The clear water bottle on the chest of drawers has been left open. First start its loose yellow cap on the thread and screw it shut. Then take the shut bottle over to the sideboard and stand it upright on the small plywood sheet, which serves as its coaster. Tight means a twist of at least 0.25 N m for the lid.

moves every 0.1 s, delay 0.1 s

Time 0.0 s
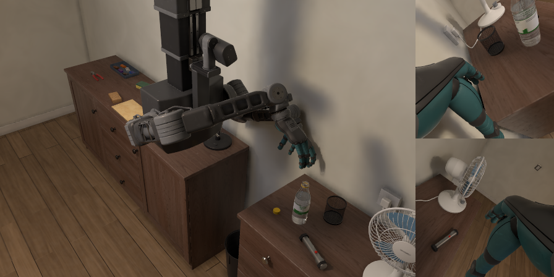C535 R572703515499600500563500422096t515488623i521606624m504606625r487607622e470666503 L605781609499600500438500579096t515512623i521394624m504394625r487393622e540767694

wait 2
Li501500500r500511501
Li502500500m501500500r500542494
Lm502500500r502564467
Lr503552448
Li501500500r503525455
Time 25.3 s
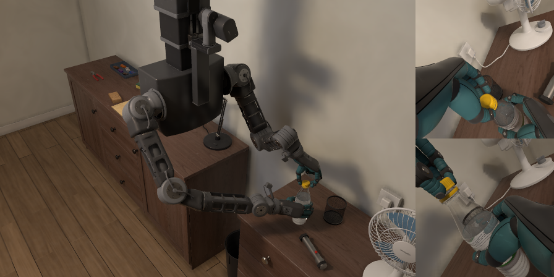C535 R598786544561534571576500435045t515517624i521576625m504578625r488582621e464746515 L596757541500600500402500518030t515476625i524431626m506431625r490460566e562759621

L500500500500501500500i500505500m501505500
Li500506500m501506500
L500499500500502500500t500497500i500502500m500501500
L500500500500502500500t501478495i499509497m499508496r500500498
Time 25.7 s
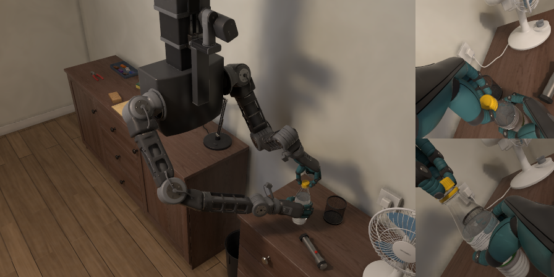C535 R598786544561534571576500435045t515516624i521576625m504578625r488582621e464746515 L597757541500600501402500520027t515478624i524437626m507435626r490460566e562759621

L500500500500505500500t503463486i497516493m499515492r500500497
L500500500500509500500t504457481i497520491m499519490
L500499500500522500500t503466487i497516494m499515493r500500497
L500499500500537500500t502471490i497514495m499514494r500500497
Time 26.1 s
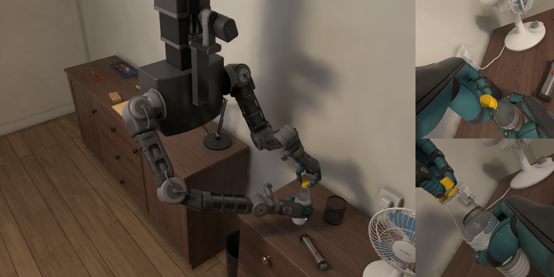C535 R598786544561534571576500435045t515517624i521576625m504578625r488582621e464746515 L597757541500600501403499525023t516475624i524438625m506436625r490460564e563759622

L500499500499548501500t502468488i497515494m500516493
Rt503543485i499473492m501485496r499493500 L500499500499551501500t502464485i497518493m500517492r500500497
L499499500499552500500t502460481i497520491m500519490
L499499500499551500500r500499497
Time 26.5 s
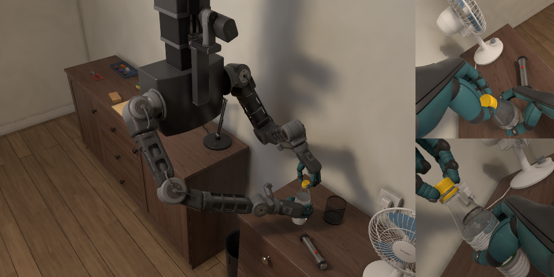C535 R598786544561534571576500435045t515517624i521576625m504578625r487582621e464746515 L596757540499600501435499576022t517474624i524438625m506436625r490460560e569758634

L500499500499538500500
L501498500499518501500m500520490r500499498
Lt502461482i496519492r500499498
Lt500468487i496515494m499516492
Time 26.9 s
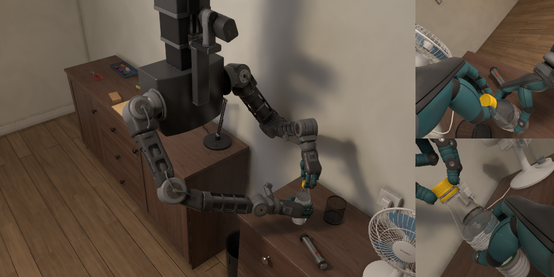C535 R598786544561534571576500435045t515517624i520576625m504578625r487582622e464746515 L596757540500600500481500598021t517474624i525439625m506436625r490459557e576754640

L500499500500500500500t500472490i497513495m498514494r500499499
Lr500499499
hold
Le492506493
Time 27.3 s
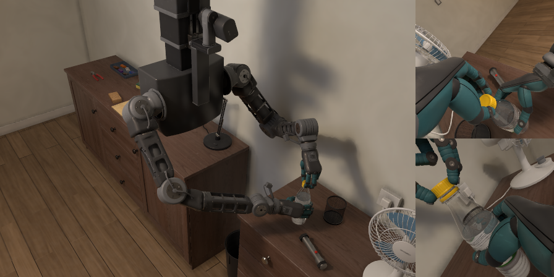C535 R598786544561534571576500435045t515517624i520576625m504578625r487582622e464746515 L596757540499600500482500598022t516474624i524438625m506435625r490457556e575754640

Le484511487
Le481511485
hold
hold
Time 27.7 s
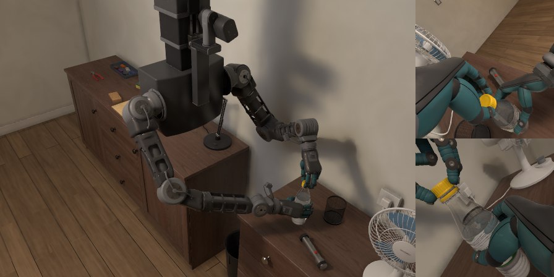C535 R598786544561534571576500435045t515517624i520576625m504578625r487582622e464746515 L596757540499600500482500598022t516474624i524438625m506435625r490457555e570757636

hold
hold
L500499500500501500500
L500499500500506500500
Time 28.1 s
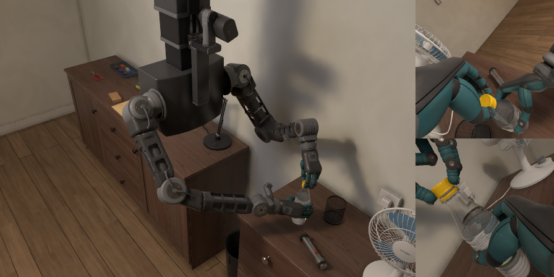C535 R598786544561534571576500435045t515517624i520576625m504578625r486582622e464746515 L596757540499600500482500598022t516474624i524438625m506435625r490457555e570757636

L500499499500512499500
L500499499500519499500
Rr501493499 L499499500500526500500
L499499500500536500500t500470489i497515495m500516493e517489493
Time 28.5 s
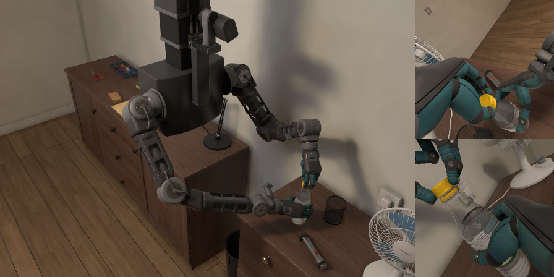C535 R598786544561534571576500435045t515517624i520576625m504578625r486581622e464746515 L596757540500600500497500600022t516474624i524438625m506436625r490457555e572756636

L500499500500542500500t501466486i497517494m500518492
L500499500500536500500t500470489i497514495m500516493
L500499501500526501500t501466486i497516494m499518492
L499499501500520501500m499517492
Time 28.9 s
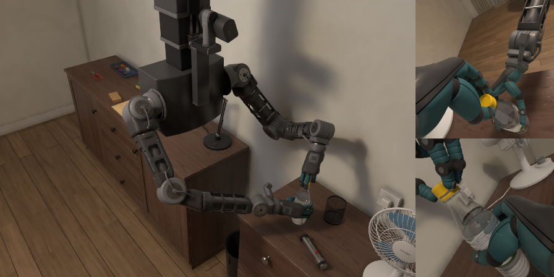C535 R598786544561534571576500435045t516517624i520576625m504578625r487581622e464746515 L595757540500600500542500591022t516474624i525439625m507435625r490457555e579751633

L499499500500518500500t500470488i497514494m499516492
L500499500500518500500t501466486i497517493m499518491
L500499500500518500500t501462483i497519492m499519490e511489492
L500498500500518500500t500460481i497520491m500520490e515485495
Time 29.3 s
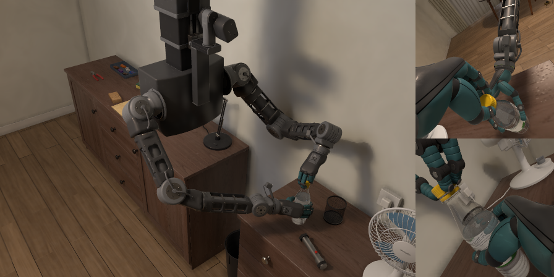C535 R598786544561534571576500435045t516516624i520575625m504578625r487581621e464746515 L595757541500600500565500576022t517474624i524438625m506436625r490457555e583748629

L500498500500517499500e516483497
L500498500500513500500t498461482e513486498
L500498500500509500500
L499499500500507500500e506493498
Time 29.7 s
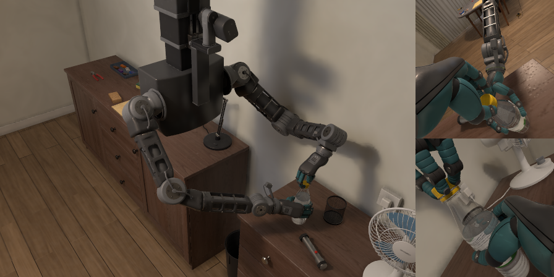C535 R598786544562534571575500434045t516516624i520575625m504578625r487581621e464746515 L595757541500600500582500557021t520473624i525438625m507437625r490457555e588742628

Rt501543485i500475493 L499498500500507500500
L500498500500507500500t495460481i495519492m499518491e506492498
Rr501493500 L501498500500506500500
Rt502537487r501491499 L501498501500506500500t496464484i496517493m498517492e506493498
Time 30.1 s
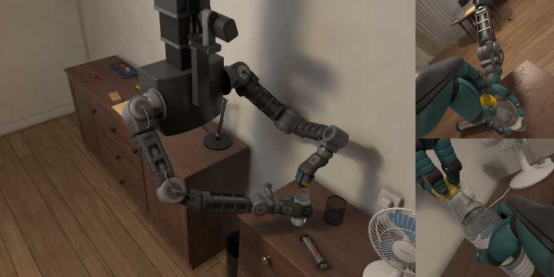C535 R598786544562534571575500434037t515521623i521571624m505575624r487581621e464746515 L595757541500600500587500549021t518474624i525439625m507436625r490457555e590740627

L500499501501506500500t497460481i498520492m498519491
L501499500501507500500e506492497
L501498500500507499500
L501498500500506499500i496519492e506492498
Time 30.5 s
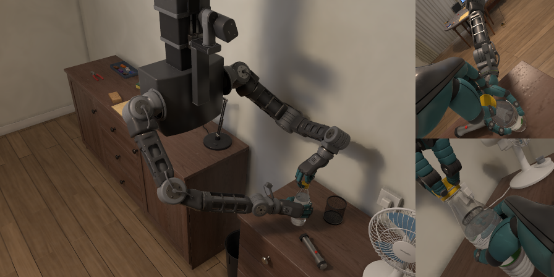C535 R598787544561535571575500434037t515520623i521571624m505575624r487580621e464746515 L595757541499600500591501542021t518473624i525439625m505436625r490457555e592737627

L500499501500506500500
hold
hold
Lt496461481
